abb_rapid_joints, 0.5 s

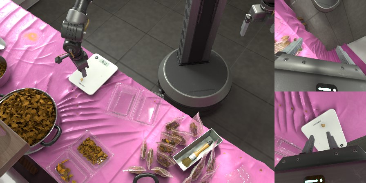R joints 95 81 -125 65 -62 13 -40, 345 -742 104, 0 1 -100, -88 -47 -1, 41. L joints 131 -1 -111 99 -61 37 -168, 457 -1 399, 0 0 -100, 0 100 0, 110. Torso joints 762. Camera 1192 -551 1255, -52 5 -85, 12 99 -2
T_ROB_R: MoveAbsJ [94.7,80.6,-124.8,65.4,-62.3,13.2,-40.5], vmax, fine, tool0;
T_ROB_R: g_MoveTo 40.8;
T_ROB_L: MoveAbsJ [131.4,-0.6,-111.3,99.1,-61.4,37.5,-168.5], vmax, fine, tool0;
T_ROB_L: g_MoveTo 110.0;
Set_torso [761.8];

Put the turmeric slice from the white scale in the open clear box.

T_ROB_R: MoveAbsJ [88.8,79.0,-125.9,61.7,-56.2,16.4,-40.4], vmax, fine, tool0;
T_ROB_R: g_MoveTo 44.8;
T_ROB_L: MoveAbsJ [131.3,-0.7,-111.3,98.9,-61.4,37.6,-168.6], vmax, fine, tool0;
